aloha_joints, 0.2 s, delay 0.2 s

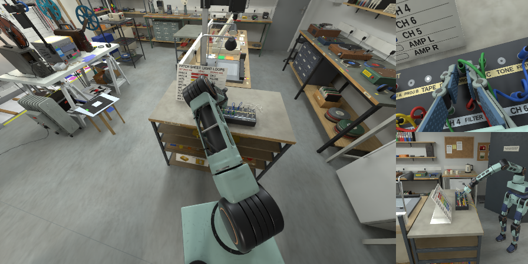R joints -13 69 -40 76 -85 -17 122, 788 -178 937, 62 -24 -74, -36 -93 1, 15. Torso joints 461. Base. Camera -4 123 1593, 64 -10 -76, -16 -99 0
[-0.223, 1.203, -0.700, 1.333, -1.485, -0.292, 2.123, 0.11, 0.461, 0.000, 0.000, 0.000]

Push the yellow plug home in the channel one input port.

[-0.231, 1.181, -0.696, 1.364, -1.455, -0.288, 2.082, 0.16, 0.461, 0.000, 0.000, 0.000]
